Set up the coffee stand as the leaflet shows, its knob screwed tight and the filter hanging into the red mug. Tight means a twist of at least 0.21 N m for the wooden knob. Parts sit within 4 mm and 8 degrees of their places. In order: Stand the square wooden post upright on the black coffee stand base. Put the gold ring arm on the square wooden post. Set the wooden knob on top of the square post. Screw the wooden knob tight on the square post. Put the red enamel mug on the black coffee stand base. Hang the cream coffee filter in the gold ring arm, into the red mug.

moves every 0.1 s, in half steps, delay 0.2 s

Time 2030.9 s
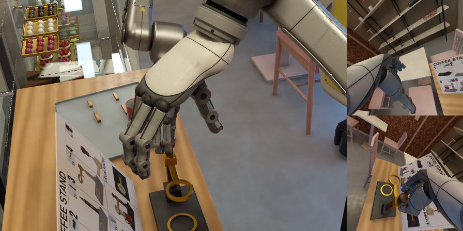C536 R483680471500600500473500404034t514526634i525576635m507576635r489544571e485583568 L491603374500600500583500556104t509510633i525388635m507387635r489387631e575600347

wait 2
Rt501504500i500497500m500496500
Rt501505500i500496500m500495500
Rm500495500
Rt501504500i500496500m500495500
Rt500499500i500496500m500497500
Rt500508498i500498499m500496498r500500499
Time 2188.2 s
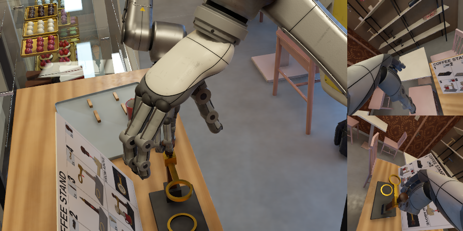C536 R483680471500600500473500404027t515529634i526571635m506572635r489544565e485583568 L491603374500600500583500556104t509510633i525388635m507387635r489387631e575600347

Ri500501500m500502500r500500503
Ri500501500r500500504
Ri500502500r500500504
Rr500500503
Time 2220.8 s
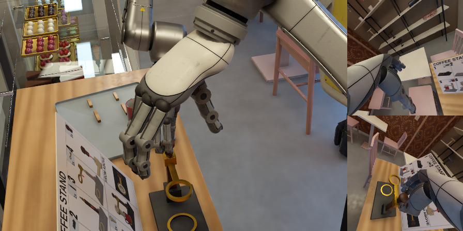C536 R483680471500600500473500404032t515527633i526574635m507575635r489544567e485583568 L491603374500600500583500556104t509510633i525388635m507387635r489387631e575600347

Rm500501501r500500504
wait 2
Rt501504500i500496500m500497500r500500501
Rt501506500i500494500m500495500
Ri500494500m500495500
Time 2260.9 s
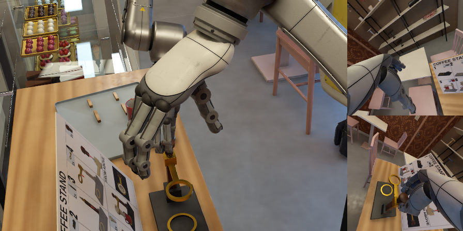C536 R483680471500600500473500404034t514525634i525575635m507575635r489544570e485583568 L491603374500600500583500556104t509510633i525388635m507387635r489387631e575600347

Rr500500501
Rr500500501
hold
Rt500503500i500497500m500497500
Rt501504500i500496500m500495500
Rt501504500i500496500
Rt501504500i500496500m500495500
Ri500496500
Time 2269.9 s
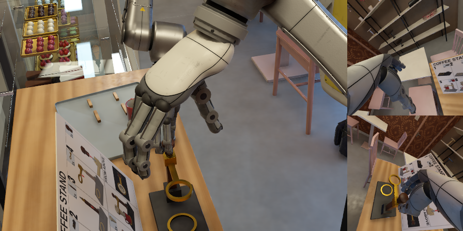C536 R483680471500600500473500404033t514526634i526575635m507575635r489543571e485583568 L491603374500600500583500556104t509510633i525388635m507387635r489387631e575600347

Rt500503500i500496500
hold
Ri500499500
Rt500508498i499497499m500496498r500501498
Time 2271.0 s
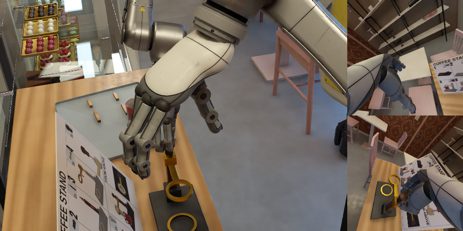C536 R483680471500600500473500404023t515530634i526569635m507569635r489544567e485583568 L491603375500600500583500556104t509510633i525388635m507387635r489387631e575600347

Rt500499500i500501500
Ri500502500m500502500
Rt499496500i500504500m500504500
Rt500497500m500503500
Ri500504500m500503500
Rm500502500r500500501
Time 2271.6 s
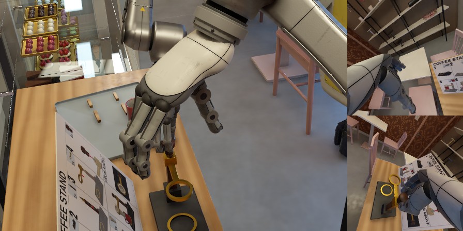C536 R483680471500600500473500404031t515527634i526573635m507574635r489544570e485583568 L491603374500600500583500556104t509510633i525388635m507387635r489387631e575600347

hold
Ri500501500r500500501
Rr500500501
hold
Rt500503500i500497500m500496500
Rt501504500i500496500m500495500
Ri500496500m500495500
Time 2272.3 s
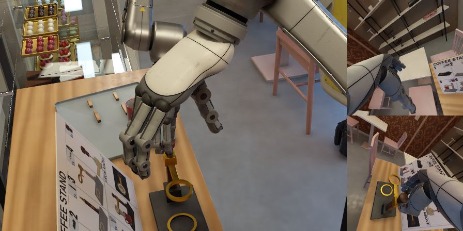C536 R483680471500600500473500404034t515526634i526576635m507576635r489544571e485583568 L491603374500600500583500556104t509510633i525388635m507387635r489387631e575600347

Rt500503500i500496500m500495500
Rt500503500i500496500m500497500
Ri500499500m500498499
Rt501510498i499497499m500495498r500500498
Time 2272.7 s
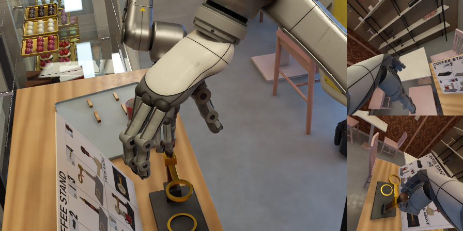C536 R483680471500600500473500404025t515529634i526570635m507570636r489544571e485583568 L491603375500600500583500556104t509510633i525388635m507387635r489387631e575600347

Rt501513496i499495498m499494497r500500497
Rt501513496r500500497
Rt501514496i499495498m499493497r500500497
Rt500513496r500500497
Rt501515496i499493498m500492497r500500497
Rt500515496r500500497
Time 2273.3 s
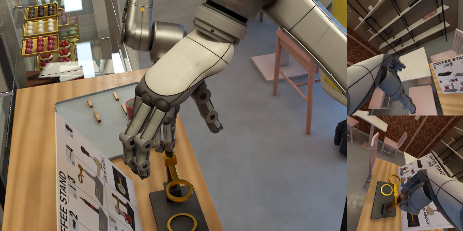C536 R483680471500600500473500404022t515531633i525570635m506569635r489544567e485583568 L491603375500600500583500556104t509510633i525388635m507387635r489387631e575600347

Rt500507499i500497500m500496499r500500499
Rt500500499i500501500m500501500r500500502
Rt500499500
Ri500501500m500501500
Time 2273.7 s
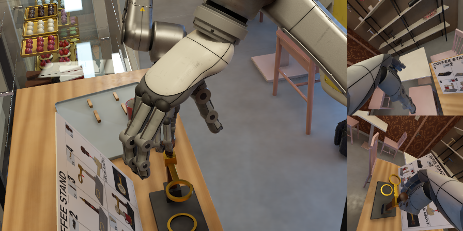C536 R483680471500600500473500404023t515531634i525570635m506569635r489544564e485583568 L491603375500600500583500556104t509510633i525388635m507387635r489387631e575600347

Rt500499500i500501500m500501500
Ri500502500m500502500
Rt500498500i500503500m500503500
Ri500502500
Rm500502500
Rt500498500i500502500m500503500r500500502
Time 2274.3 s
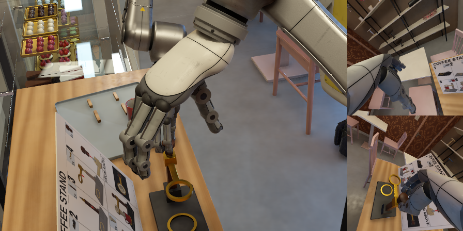C536 R483680471500600500473500404029t515528634i525573635m506573635r489544567e485583568 L491603374500600500583500556104t509510633i525388635m507387635r489387631e575600347

Rr500500503
Ri500502500r500500504
hold
Rt500499501i500501501
Rt500502501i500498501m501497501
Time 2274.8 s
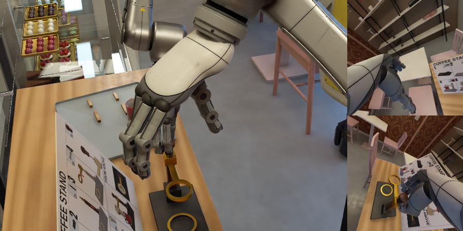C536 R483680471500600500473500404034t515526634i525576635m506576635r489544571e485583568 L491603374500600500583500556104t509510633i525388635m507387635r489387631e575600347

Rt501504500i500497500m501496500
Rt501505500i500494500m500495500
Rt501505500i500494500m500495500
hold
Rt500505499i500499499m500498499
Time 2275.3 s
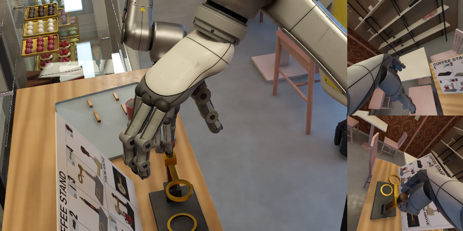C536 R483680471500600500473500404028t515528634i525573635m507573635r489544571e485583568 L491603374500600500583500556104t509510633i525388635m507387635r489387631e575600347

Rt501514496i499496498m500494497r500500497
Rt502519494i499493497m499492496
Rt501517495r500500497
Rt501517495r500500497
Rt501518494i499492498m500492497r500500497
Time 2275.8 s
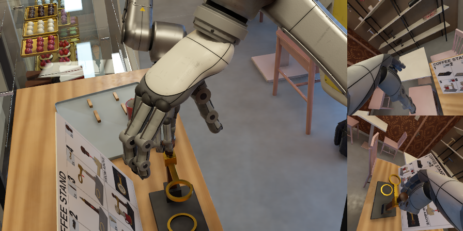C536 R483680471500600500473500404022t515532634i525570635m507570635r489544569e485583568 L491603375500600500583500556104t509510633i525388635m507387635r489387631e575600347

Rt501520494i499490498m500490497r500500497
Rt501520494r500501497
Rt501510497i499495498m500495498r500500499
Rt500501500i500501500m500501500r500500502
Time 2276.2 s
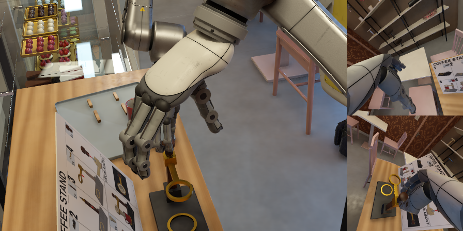C536 R483680471500600500473500404022t515532634i526569635m506569635r489544564e485583568 L491603375500600500583500556104t509510633i525388635m507387635r489387631e575600347

Rt500499500
Ri500501500m500501500
Ri500501500m500501500
Rt500500499i500502500m500502500
Rt500497500i500504500m500505500
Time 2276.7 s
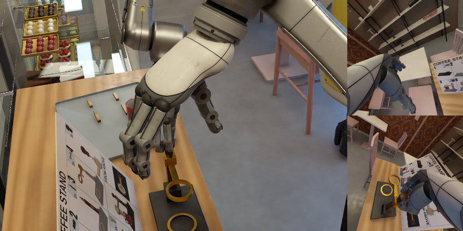C536 R483680471500600500473500404026t515529634i526571635m506571635r489544566e485583568 L491603374500600500583500556104t509510633i525388635m507387635r489387631e575600347

Rt499496500i500503500m500504500
hold
Ri500501500r500500502
Ri500502500r500499503
Rm500501500r500499504
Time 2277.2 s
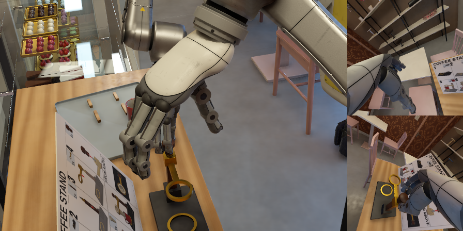C536 R483680471500600500473500404033t514526634i526574635m506576635r489544566e485583568 L491603374500600500583500556104t509510633i525388635m507387635r489387631e575600347

Rr500500503
hold
Rt501503500i500497500m500496500
Rt501505500i500496500
Ri500496500m500495500
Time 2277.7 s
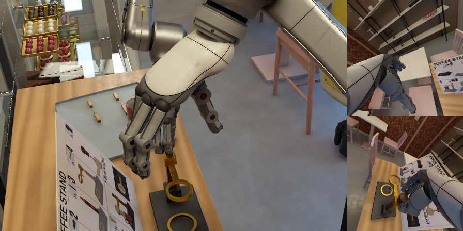C536 R483680471500600500473500404035t514525634i526576635m506576635r489544571e485583568 L491603374500600500583500556104t509510633i525388635m507387635r489387631e575600347

Rt501504500i500496500m500495500
Rt500501500i499500500m501500500
Rt500507499i499498500m500498499r500500499
Rt501514496i499495498m500495497r500500497
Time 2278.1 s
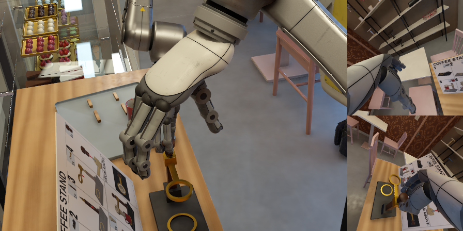C536 R483680471500600500473500404026t515529634i525571635m507571635r489544571e485583568 L491603375500600500583500556104t509510633i525388635m507387635r489387631e575600347

Rt501510497i500496499m500496498
Rt500509497m500496498r500500497
Rt500511497i499496499m500495498r500500497
Rt501514496i499494498m500494498r500500497
Rt501514496r500500497
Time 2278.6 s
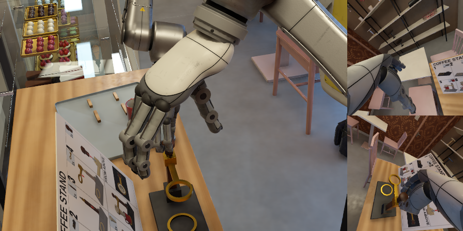C536 R483680471500600500473500404023t515531634i525570635m507571634r489544567e485583568 L491603375500600500583500556104t509510633i525388635m507387635r489387631e575600347

Rt501516496i499493499m500492498r500501497
Rt500508498i500497499m500496499r500500499
Rt500499500i500501500m500501500r500500502
hold
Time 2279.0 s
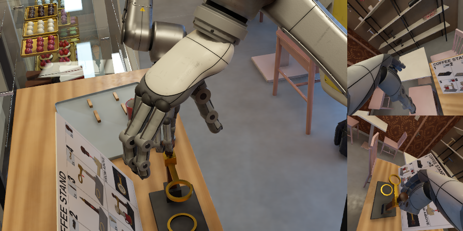C536 R483680471500600500473500404022t515532634i525570635m507570635r489544564e485583568 L491603375500600500583500556104t509510633i525388635m507387635r489387631e575600347

Ri500501500m500501500
Rt500499500i500501500m500501500
Ri500502500m500502500
Rt500498500i500503500m500504500
Rt500498500m500502500
hold
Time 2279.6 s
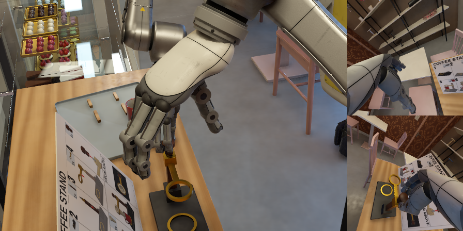C536 R483680471500600500473500404029t515528634i525573635m507573635r489544566e485583568 L491603374500600500583500556104t509510633i525388635m507387635r489387631e575600347

Rt500498500i500501500m500501500r500500502
Ri500502500r500499504
Rt500498500m500502500
Ri500502501r500500503
hold
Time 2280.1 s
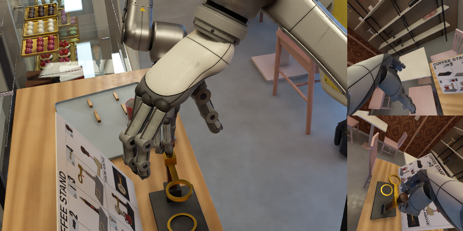C536 R483680471500600500473500404034t515526634i526576635m507576635r489543569e485583568 L491603374500600500583500556104t509510633i525388635m507387635r489387631e575600347

Rt500503501i500498501m500497501
Rt501504501i500495500m500496501r500500501
Rt501504500i500494499m500496500
Rt501505500i500494500m500495500
Rt501507498i500497499m500497499r500500499
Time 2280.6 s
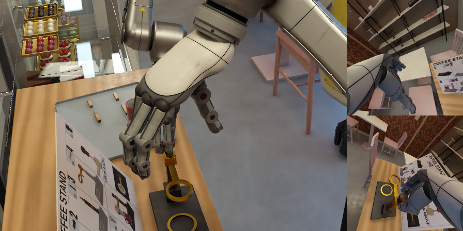C536 R483680471500600500473500404029t515528635i526573636m507573636r489543571e485583568 L491603374500600500583500556104t509510633i525388635m507387635r489387631e575600347

Rt501514496i499494498m500494497r500500497
Rt502522493i499491497m499491496
Rt502522493i498490497m499490496r500500497
Rt502522493i498490497m499490496r500500497
